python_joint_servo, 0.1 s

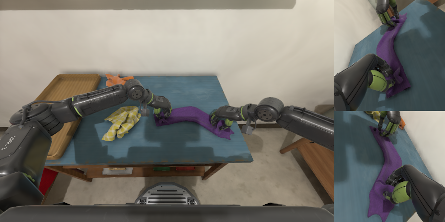R joints 52 74 -69 118 77 -45 -6, 412 -245 781, 0 0 -100, 67 74 0, 20, tips 15 30 125, 21 64 126, 4 65 126, -12 64 122, -27 66 109. L joints 68 33 -81 97 79 -53 -13, 466 19 781, 0 0 -100, -29 96 0, 12, tips 15 -33 124, 21 -60 125, 4 -61 125, -12 -60 121, -27 -61 109. Torso joints 328. Base. Head 0 51. Camera 97 -1 1290, 62 0 -78, 0 -100 0
right.servo_j([0.915, 1.283, -1.200, 2.061, 1.350, -0.780, -0.101])
right.gripper.move(0.020)
right.move_thumb(0.015, 0.030, 0.125)
right.move_index(0.021, 0.064, 0.126)
right.move_middle(0.004, 0.065, 0.126)
right.move_ring(-0.012, 0.064, 0.122)
right.move_little(-0.027, 0.066, 0.109)
left.servo_j([1.191, 0.576, -1.410, 1.698, 1.382, -0.929, -0.222])
left.gripper.move(0.012)
left.move_thumb(0.015, -0.033, 0.124)
left.move_index(0.021, -0.060, 0.125)
left.move_middle(0.004, -0.061, 0.125)
left.move_ring(-0.012, -0.060, 0.121)
left.move_little(-0.027, -0.061, 0.109)
torso.move(0.328)
base.move(0.000, 0.000, 0.000)
head.move(0.002, 0.899)

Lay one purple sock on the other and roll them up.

right.servo_j([0.909, 1.297, -1.199, 2.067, 1.357, -0.774, -0.108])
right.gripper.move(0.031)
right.move_thumb(0.015, 0.022, 0.125)
right.move_index(0.021, 0.071, 0.126)
right.move_middle(0.004, 0.072, 0.126)
right.move_ring(-0.012, 0.072, 0.122)
right.move_little(-0.027, 0.074, 0.109)
left.servo_j([1.190, 0.585, -1.408, 1.703, 1.386, -0.929, -0.228])
left.gripper.move(0.021)
left.move_thumb(0.015, -0.029, 0.125)
left.move_index(0.021, -0.065, 0.125)
left.move_middle(0.004, -0.066, 0.125)
left.move_ring(-0.012, -0.066, 0.121)
left.move_little(-0.027, -0.068, 0.109)
head.move(0.002, 0.897)
